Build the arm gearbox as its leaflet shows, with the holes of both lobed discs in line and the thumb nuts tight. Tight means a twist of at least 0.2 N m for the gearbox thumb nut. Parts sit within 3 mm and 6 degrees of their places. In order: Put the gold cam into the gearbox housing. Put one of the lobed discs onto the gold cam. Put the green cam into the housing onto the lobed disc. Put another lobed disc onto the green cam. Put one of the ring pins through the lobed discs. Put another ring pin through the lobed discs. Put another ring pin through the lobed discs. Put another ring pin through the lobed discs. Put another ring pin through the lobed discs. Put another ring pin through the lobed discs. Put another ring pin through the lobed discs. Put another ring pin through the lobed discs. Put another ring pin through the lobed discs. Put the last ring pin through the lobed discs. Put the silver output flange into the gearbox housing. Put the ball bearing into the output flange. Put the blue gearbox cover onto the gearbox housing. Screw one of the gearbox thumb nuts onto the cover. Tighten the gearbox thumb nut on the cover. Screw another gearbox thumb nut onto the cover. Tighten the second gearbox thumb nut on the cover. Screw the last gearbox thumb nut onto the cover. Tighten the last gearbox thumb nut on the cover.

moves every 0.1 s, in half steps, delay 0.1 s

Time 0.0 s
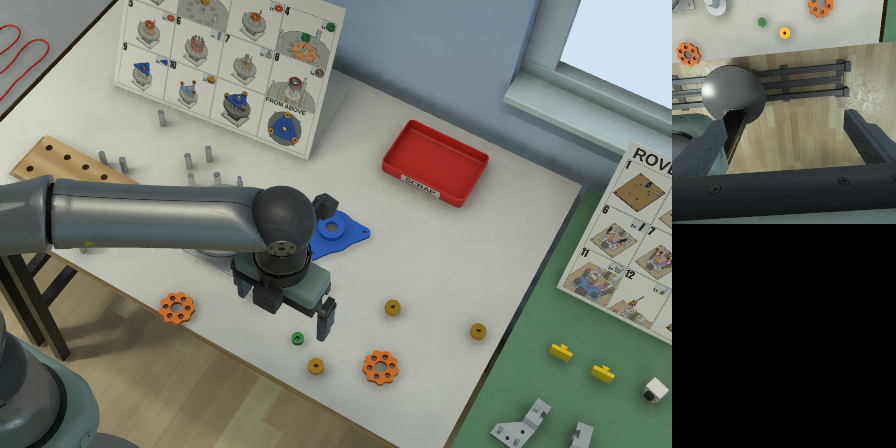C559 R492784387500600500586500449110e401726383

hold
B500496500
B500486500
B500472500
B500459500
B501449500
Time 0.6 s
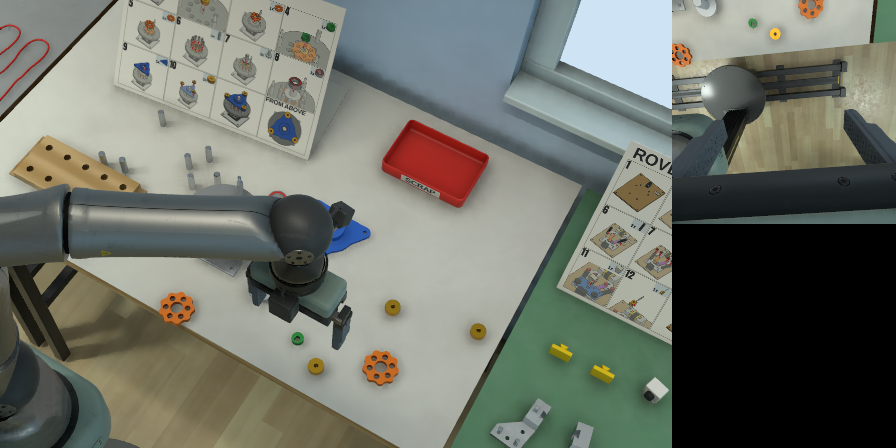C559 R499784383500600500586500449110e407726380

B501443500
B500440499
B500442499
B500447500
B500455500
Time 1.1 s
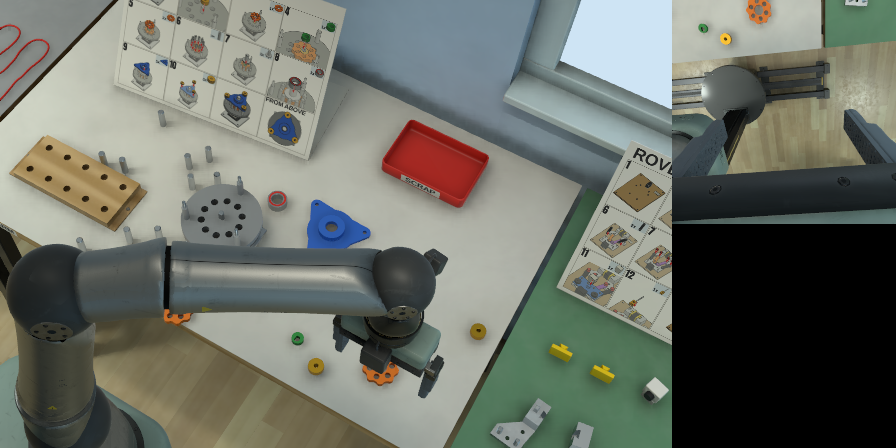C559 R527784367500600500586500449110e433726365

B501466500
B501480500
B499493500
hold
hold
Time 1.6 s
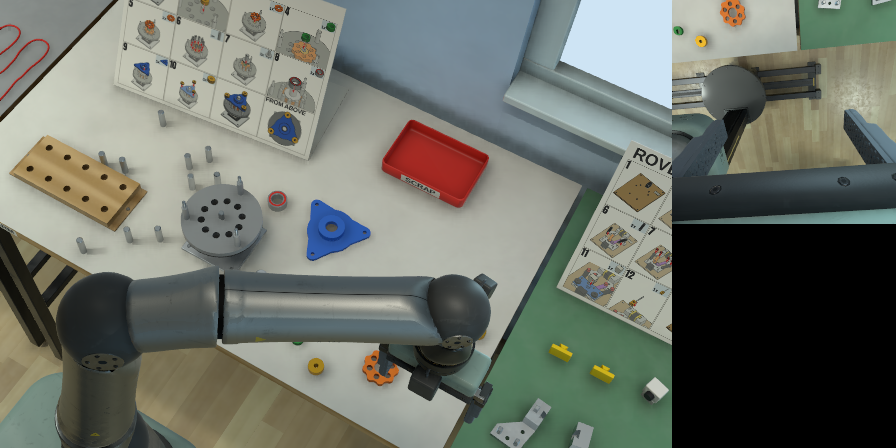C559 R538784360500600500586500449110e447726356

hold
hold
hold
R500498500500500500460
R498486504500500500460
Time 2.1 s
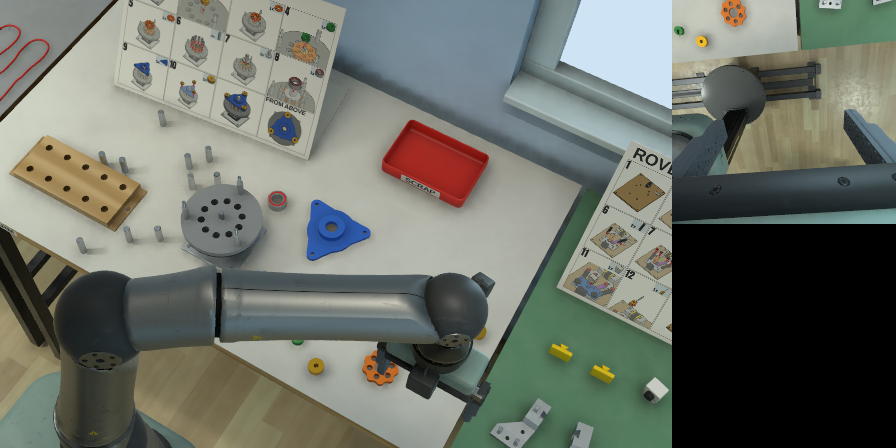C559 R537784361500600500586500449110e447726357

R496476512500500500460
R488496536500502500466
R476526562500504500500
R470546579500506500500
R467554584500508500500
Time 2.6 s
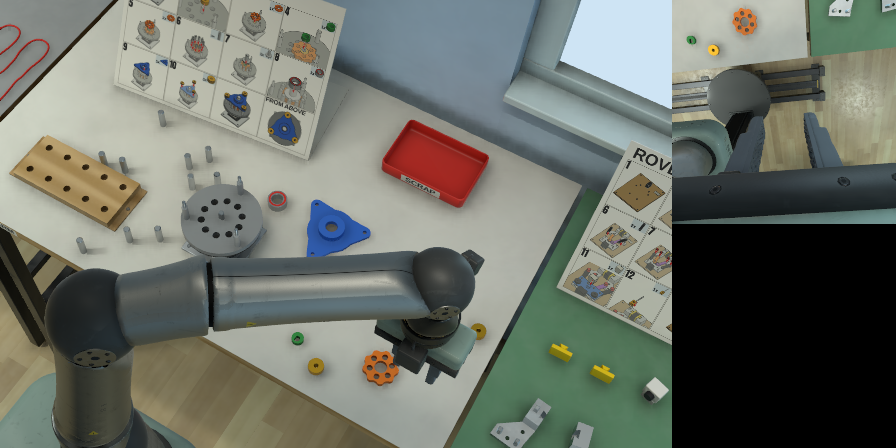C559 R534785371500600500585500448036e445725357

R467560584500508500500
R468562583500508500500
R470562584502510501500
R470562584502510501500
R469562581500510500500
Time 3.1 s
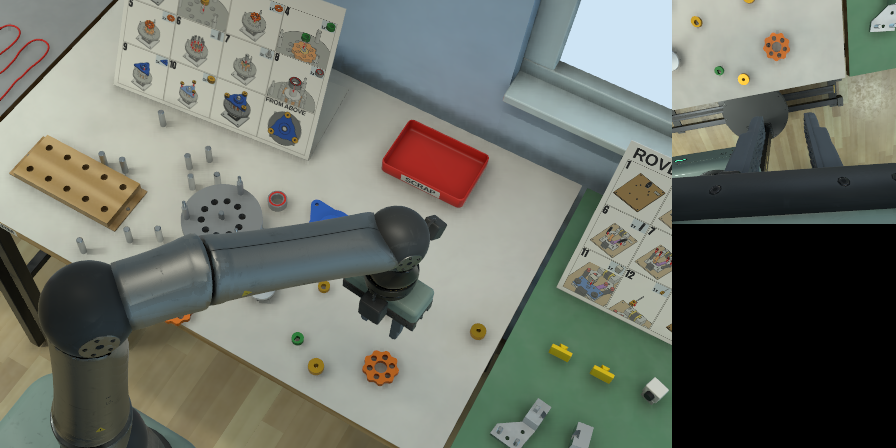C559 R525802394500600500580500440036e443725359

R469564581500512500500
R469566581501512498500
R470566579501510498500
R471568577502510501500
R472572575502510501500
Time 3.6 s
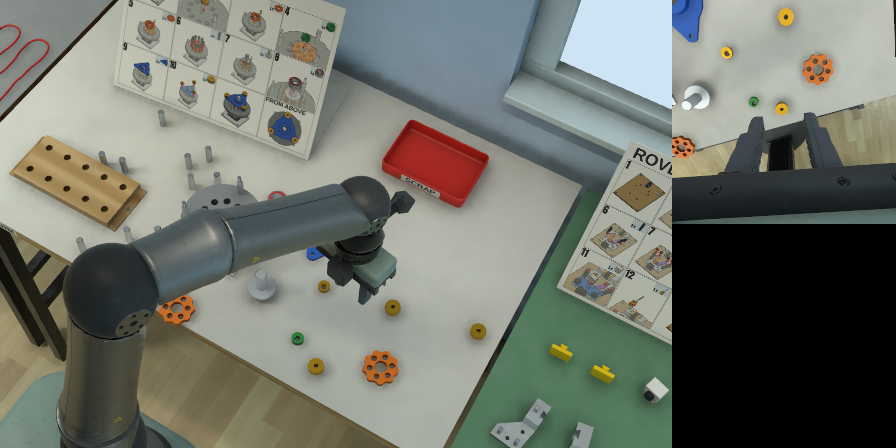C559 R516820416500600499573499432036e448726365

R472576571500510500500
R475580566500510500500
R477586560503508499500
R479590552503508499500
R485590542500508500500
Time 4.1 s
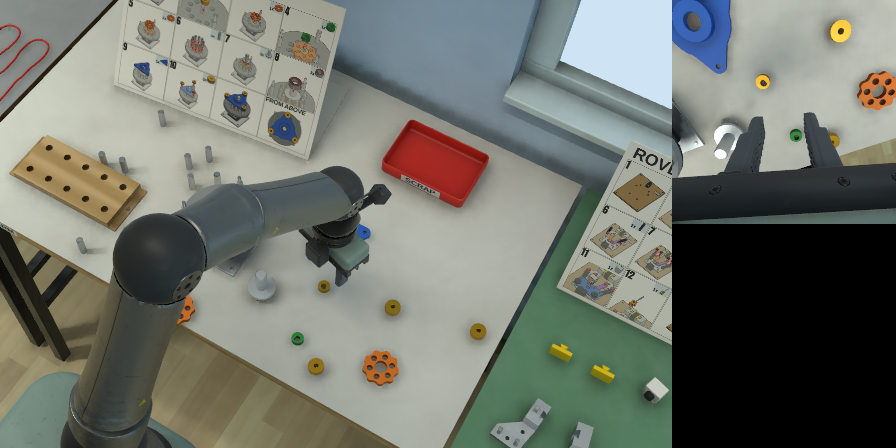C559 R509843434500600500567500426036e458731378

R491586529500506500500
R494568515
R497544505
R500522500
R500506500500502500500
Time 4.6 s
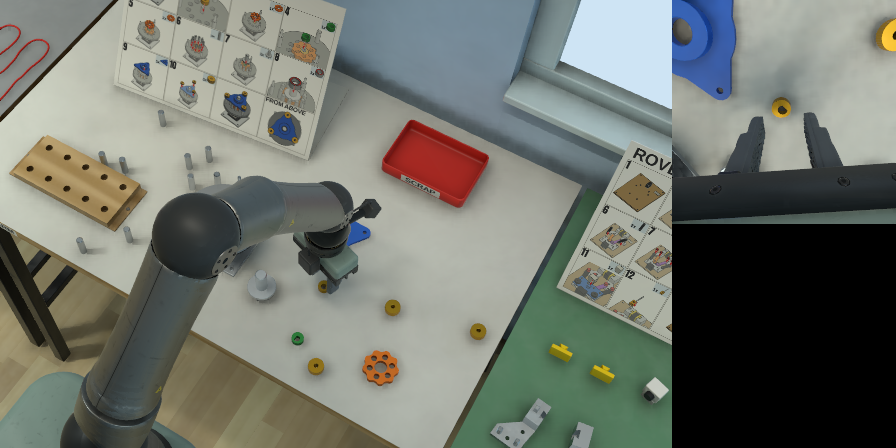C559 R507861440500600500564500423036e467738389

hold
R500500500
R500502500500496500500
R500506500500484500500
R502510501500470500500
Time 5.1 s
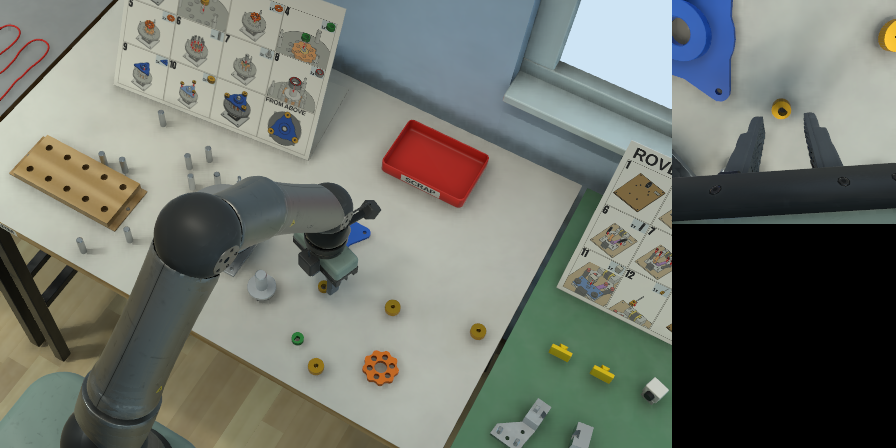C559 R507862440500600500566500425036e467739390

R503514504500452500500
R502516505500442500500
R502518505500450500500e526510493
R501518503500462500500e522510496
R502520501502478501500
